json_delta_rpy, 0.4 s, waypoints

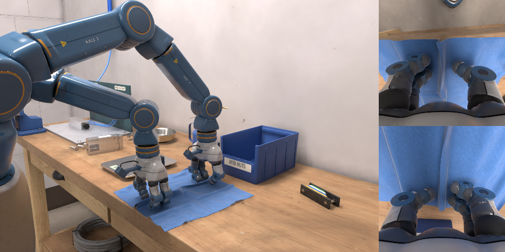R 407 -559 19, -1 -2 -100, 72 69 -2, 22, tips 0 -22 112, 15 23 115, -15 23 115. L 262 -410 22, 1 -3 -100, 72 69 -1, 35, tips 0 29 115, 15 -28 117, -15 -29 117. Camera -481 -541 385, 97 4 -23, 4 -100 0

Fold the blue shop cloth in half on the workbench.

{"right": {"position": {"x": 0.9, "y": 0.3, "z": -0.7}, "rotation": {"roll": 0.4, "pitch": -0.1, "yaw": 0.1}, "grip": 0.37, "thumb": {"thumb_x": 0.0, "thumb_y": -8.9, "thumb_z": 3.3}, "index": {"index_x": 0.0, "index_y": 11.1, "index_z": 3.9}, "middle": {"middle_x": 0.0, "middle_y": 11.8, "middle_z": 4.2}}, "left": {"position": {"x": 0.4, "y": 0.0, "z": -0.3}, "rotation": {"roll": 0.0, "pitch": -0.1, "yaw": -0.2}, "grip": 0.38, "thumb": {"thumb_x": 0.0, "thumb_y": 7.0, "thumb_z": 2.0}, "index": {"index_x": 0.0, "index_y": -1.6, "index_z": 1.0}, "middle": {"middle_x": 0.0, "middle_y": 0.3, "middle_z": 0.3}}}
